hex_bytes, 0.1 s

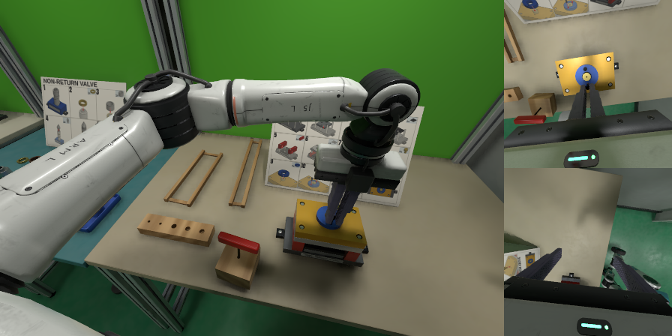R 470 279 168, 0 100 0, -22 0 -98, 128. L 176 362 269, 0 100 0, 98 0 -20, 9. Base. Camera 503, 0 64 77, 100 0 0

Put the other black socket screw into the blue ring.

8008008008008008000007FE80881A800800800FFE800800800
